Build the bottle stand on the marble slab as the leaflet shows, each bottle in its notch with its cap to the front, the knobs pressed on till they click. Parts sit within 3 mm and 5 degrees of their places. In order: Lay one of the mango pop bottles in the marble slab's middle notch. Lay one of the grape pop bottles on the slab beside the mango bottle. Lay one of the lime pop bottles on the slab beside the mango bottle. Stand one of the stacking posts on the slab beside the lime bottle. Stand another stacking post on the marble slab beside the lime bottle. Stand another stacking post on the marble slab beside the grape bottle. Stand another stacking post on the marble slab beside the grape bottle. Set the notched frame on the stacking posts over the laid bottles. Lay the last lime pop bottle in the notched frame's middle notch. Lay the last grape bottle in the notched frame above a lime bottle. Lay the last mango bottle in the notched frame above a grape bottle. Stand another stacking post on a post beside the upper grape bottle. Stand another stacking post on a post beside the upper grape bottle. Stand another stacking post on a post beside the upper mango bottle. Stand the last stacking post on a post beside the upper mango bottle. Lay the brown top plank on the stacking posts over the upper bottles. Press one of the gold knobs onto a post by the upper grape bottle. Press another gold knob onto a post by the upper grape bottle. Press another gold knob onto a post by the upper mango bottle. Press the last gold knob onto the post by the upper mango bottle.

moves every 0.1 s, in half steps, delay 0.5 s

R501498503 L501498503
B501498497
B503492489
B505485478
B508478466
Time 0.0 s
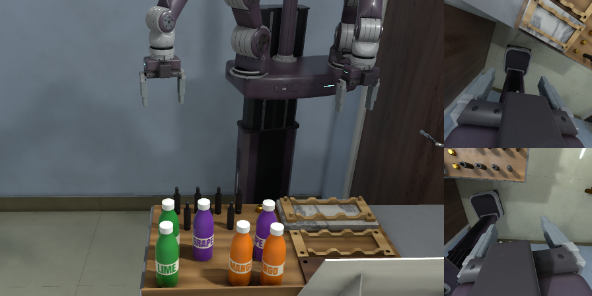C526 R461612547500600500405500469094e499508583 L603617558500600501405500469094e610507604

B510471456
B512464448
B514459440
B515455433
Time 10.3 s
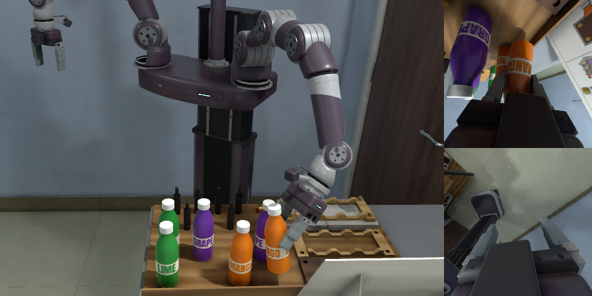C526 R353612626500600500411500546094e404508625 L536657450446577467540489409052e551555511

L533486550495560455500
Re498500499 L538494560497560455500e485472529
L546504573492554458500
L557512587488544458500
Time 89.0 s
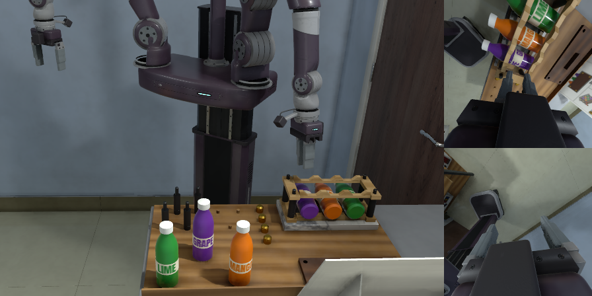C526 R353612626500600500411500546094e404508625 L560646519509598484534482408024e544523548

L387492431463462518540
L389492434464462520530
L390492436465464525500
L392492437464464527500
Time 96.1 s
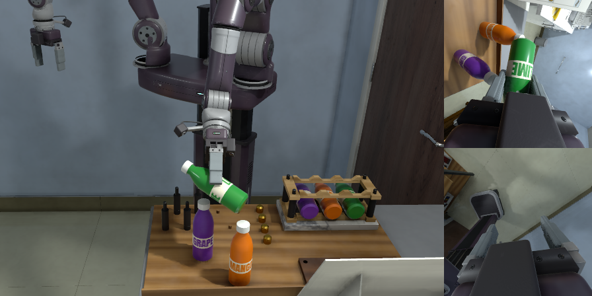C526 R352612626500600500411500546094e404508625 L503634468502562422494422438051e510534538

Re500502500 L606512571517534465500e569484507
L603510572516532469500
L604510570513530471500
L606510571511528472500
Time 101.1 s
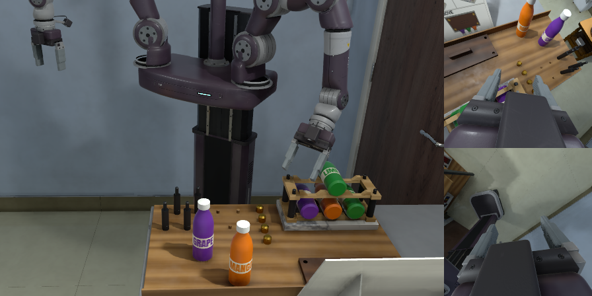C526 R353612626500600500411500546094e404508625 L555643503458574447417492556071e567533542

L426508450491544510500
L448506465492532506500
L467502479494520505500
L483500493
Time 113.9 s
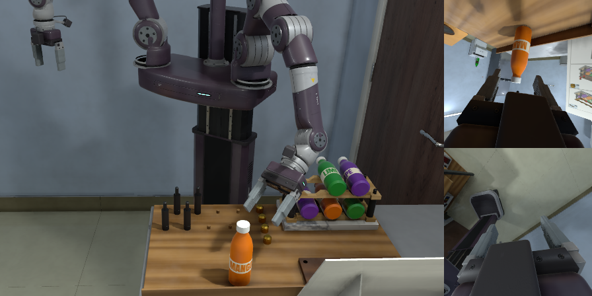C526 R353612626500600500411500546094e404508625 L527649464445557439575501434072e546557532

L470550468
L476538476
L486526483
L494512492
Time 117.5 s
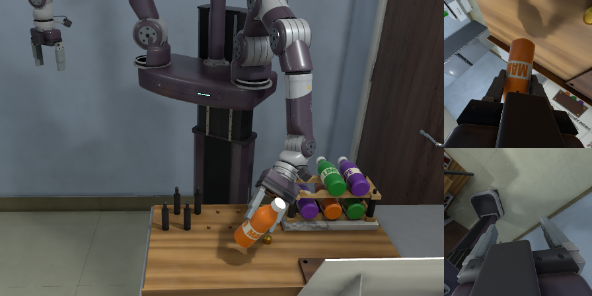C526 R353612626500600500411500546094e404508625 L527657467455562436584554494052e544558529

L536484551526442537500
L536484551524440537500
L536486551524440537500
L536486551522440536500
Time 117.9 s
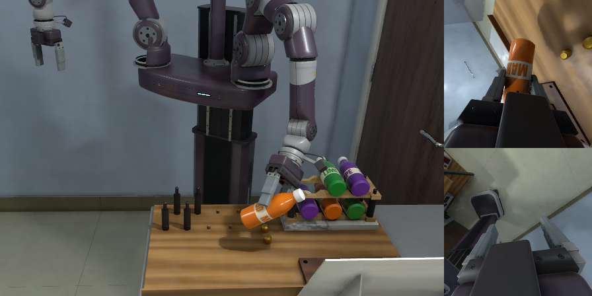C526 R353612626500600500411500546094e404508625 L535654479464566434558571540052e547550534

L536484551518438535500
L536484551516438536500
L536484551516438536500
L536486551515436534500
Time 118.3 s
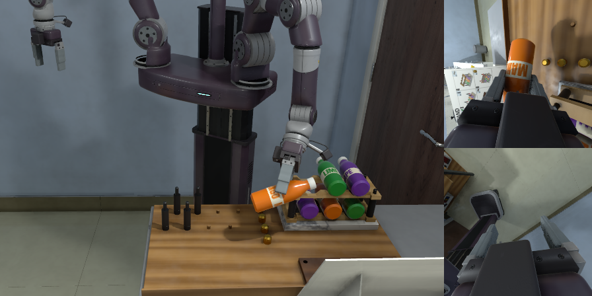C526 R353612626500600500411500546094e404508625 L543650490474570434511570570052e550542540

L537486549511436533500
L537484549509434532500
L536484551509434532500
L536486551506434533500
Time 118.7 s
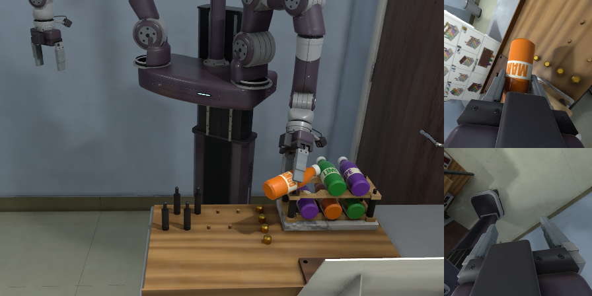C526 R353612626500600500411500546094e404508625 L550648500484573434465558573052e553536546

L533490548505436531500
L527504536506444529500
L516518522505454525500
L508524509503472516500
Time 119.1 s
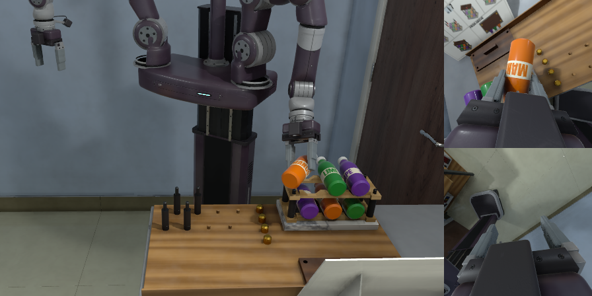C526 R353612626500600500411500546094e404508625 L559644512500577437417535543052e556530552

L504524501500490506500
L500516500
L499504502
hold
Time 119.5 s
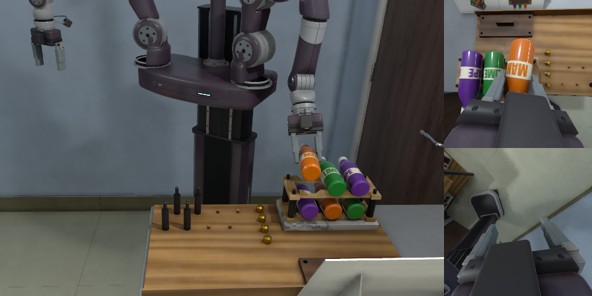C526 R353612627500600500411500546094e404508625 L565644521509581442401512502052e558527556

L499496502500498500500
hold
L500498500500500500500
hold
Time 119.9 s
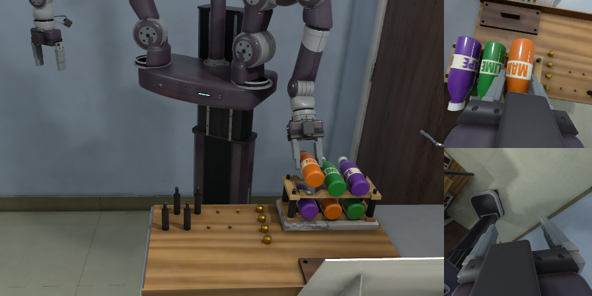C526 R353612626500600500411500546094e404508625 L566648522510582444400507494051e561531554

hold
L500510500
L499520502
L500522500
L500520500
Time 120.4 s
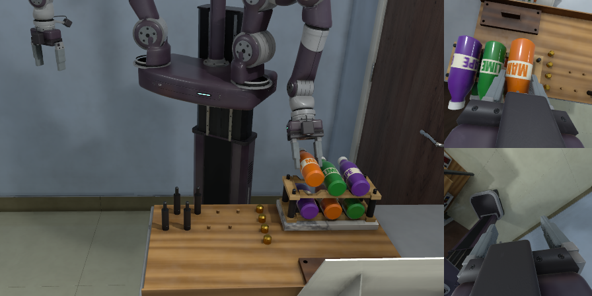C526 R353612626500600500411500546094e404508625 L566648522510582444401508493051e561531554

L499516502
L500514500501500498514
L500508500501500498504
hold
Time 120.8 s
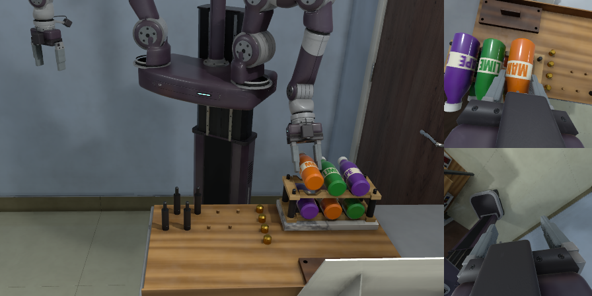C526 R353612626500600500411500546094e404508625 L565651522510582444400507493051e562533553

hold
hold
hold
hold
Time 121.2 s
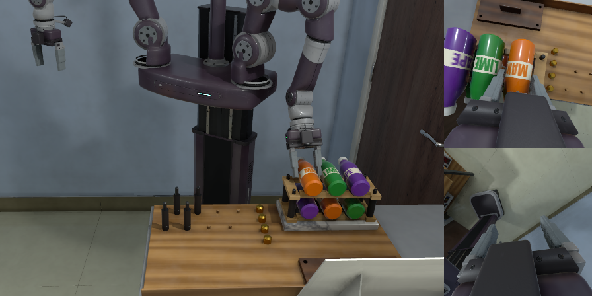C526 R353612626500600500411500546094e404508625 L565655522510582444401508494065e564538551

L500478500
L500454500502504501500
L494430500505522497500
L484416499510542495500
L464428493515554492500
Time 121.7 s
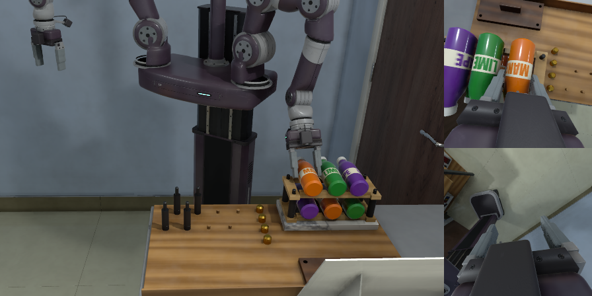C526 R353612626500600500411500546094e404508625 L565655522511582444401508494055e564538551

L443452482518558489500
L417482470516554488500
L399504460516548488500
L391514460516538490500
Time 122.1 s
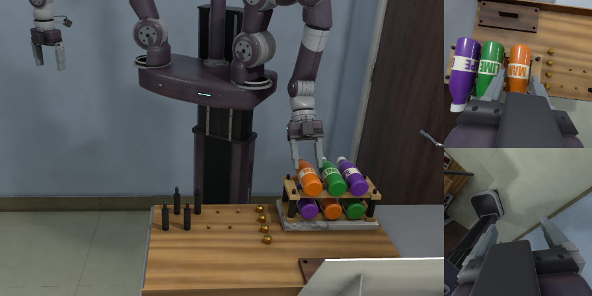C526 R353612626500600500411500546094e404508625 L565646522507583445400509501055e560528555

L389516466514528494500
L388516476516516497500
L387518486515504498483
L385520498516490503500
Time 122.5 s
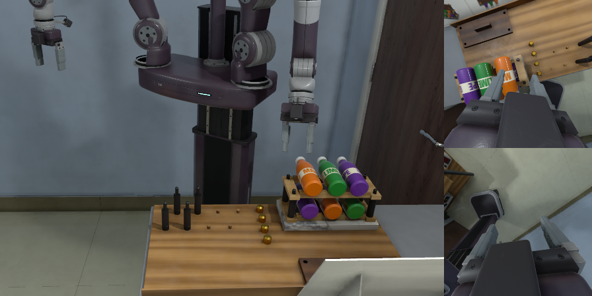C526 R353612627500600500411500546094e404508625 L553635518494589456410514541055e547515555

L386520511519478506500
L388522522520466508500
L392526531520458508500
L407538538522452505500
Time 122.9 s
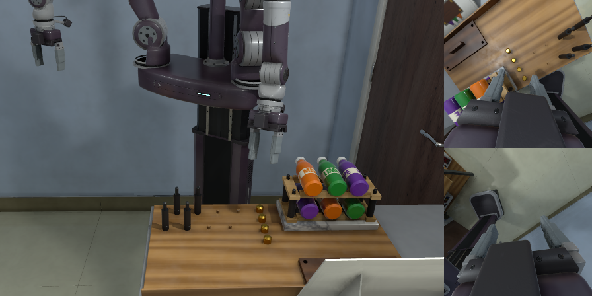C526 R353612626500600500411500546094e404508625 L529639511492595469422513561055e531516548

L425550538522448503500
L456562528518448502500
L483566514515454500500
L498554506511466499500
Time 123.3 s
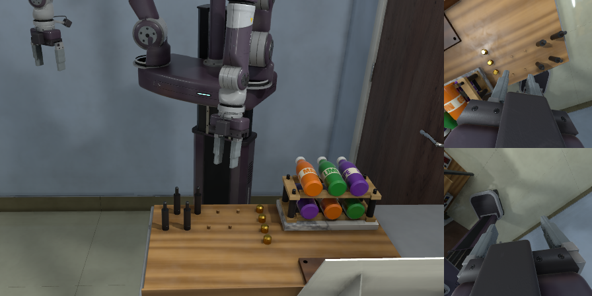C526 R352612626500600500411500546094e404508625 L504643512495598482413505548038e515520546

L503536503508478500500
L503518503504490501500
hold
hold
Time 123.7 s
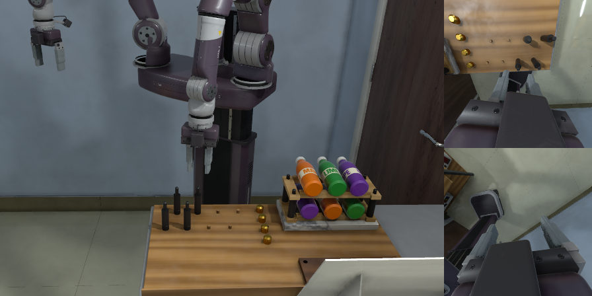C526 R352612626500600500411500546094e404508625 L489653518499600495401500512038e501529540

hold
L504518501
L504540501
L504554499
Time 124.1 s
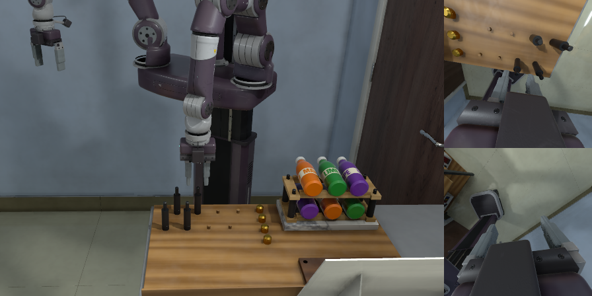C526 R352612626500600500411500546094e404508625 L488662519501600502400501494038e498536534

L504558499498500499500
L502546501
L501530503
L504516501
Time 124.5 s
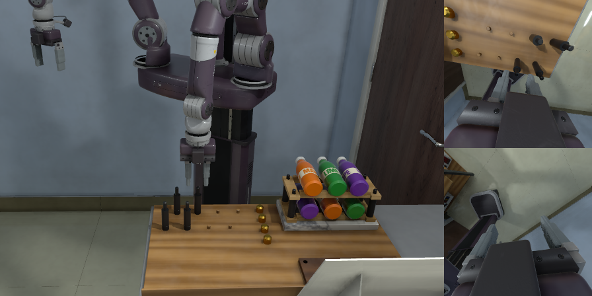C526 R352612626500600500411500546094e404508625 L488663519501600501400501494038e497538533

hold
L502498501
L502498501500500500462
L502498501
